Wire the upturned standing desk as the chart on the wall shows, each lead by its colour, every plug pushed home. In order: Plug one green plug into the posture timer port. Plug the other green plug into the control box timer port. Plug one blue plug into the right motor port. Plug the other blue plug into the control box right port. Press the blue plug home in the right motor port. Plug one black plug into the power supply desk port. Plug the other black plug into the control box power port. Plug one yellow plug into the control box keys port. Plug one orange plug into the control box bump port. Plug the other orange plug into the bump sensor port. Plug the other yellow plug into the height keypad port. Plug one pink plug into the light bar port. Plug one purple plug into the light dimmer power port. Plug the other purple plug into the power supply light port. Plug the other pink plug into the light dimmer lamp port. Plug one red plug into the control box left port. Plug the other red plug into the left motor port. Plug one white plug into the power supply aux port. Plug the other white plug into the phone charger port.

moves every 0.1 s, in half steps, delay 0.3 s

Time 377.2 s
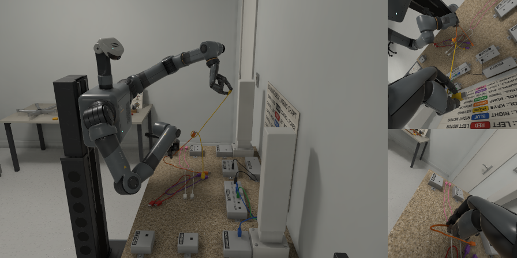C519 R470674632506600503537495593000t516541623i524549625m506545564r486543556e433659531 L542581616580556478560429536003t518468624i525442625m506455563r486457556e468560692

Lt504486495i498515494
Lt504488496i499513495
Lt504490497i499511496
hold
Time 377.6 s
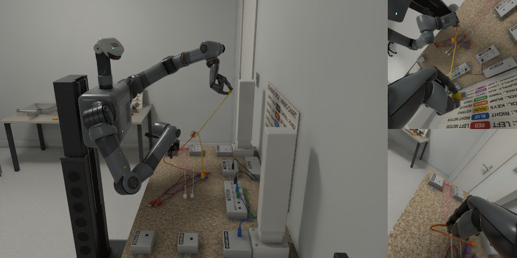C519 R470674632506600503536495593000t516541623i524549625m506545564r486543556e433659531 L542581616580556478560429536003t518468624i525442625m506455563r486457556e468560692

Lt503489497
hold
Lt503490497i499510496
hold
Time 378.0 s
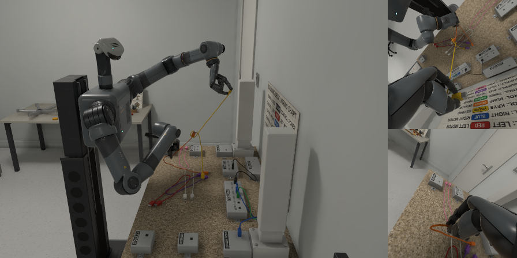C519 R470674632506600503537495593000t516541623i524549625m506545564r486543556e433659531 L542581616580556478560429536004t519468624i525441625m506455563r486457556e468560692

hold
Lt503491498
hold
hold
